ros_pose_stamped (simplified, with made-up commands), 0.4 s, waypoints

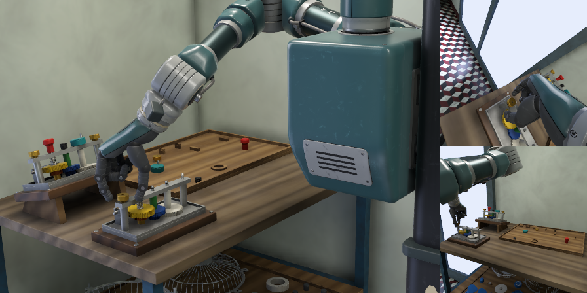R 444 138 94, 0 0 -100, 86 52 0, 24, tips 15 20 124, 15 73 125, 6 43 74, -10 40 66, -22 39 60. Camera -471 956 518, 62 -74 -27, -77 -64 -3
pose: {position: {x: 0.4436, y: 0.1383, z: 0.0942}, orientation: {x: 0.491, y: 0.871, z: -0.001, w: 0.001}}
gripper: {position: 0.0237}
thumb: {thumb_x: 0.0149, thumb_y: 0.0197, thumb_z: 0.1240}
index: {index_x: 0.0154, index_y: 0.0735, index_z: 0.1254}
middle: {middle_x: 0.0060, middle_y: 0.0434, middle_z: 0.0740}
ring: {ring_x: -0.0100, ring_y: 0.0397, ring_z: 0.0658}
little: {little_x: -0.0216, little_y: 0.0387, little_z: 0.0596}

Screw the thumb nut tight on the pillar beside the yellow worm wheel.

pose: {position: {x: 0.4435, y: 0.1386, z: 0.0946}, orientation: {x: 0.375, y: 0.927, z: -0.002, w: 0.001}}
thumb: {thumb_x: 0.0155, thumb_y: 0.0198, thumb_z: 0.1240}
index: {index_x: 0.0154, index_y: 0.0731, index_z: 0.1254}
middle: {middle_x: 0.0059, middle_y: 0.0436, middle_z: 0.0736}
ring: {ring_x: -0.0100, ring_y: 0.0399, ring_z: 0.0653}
little: {little_x: -0.0215, little_y: 0.0387, little_z: 0.0596}
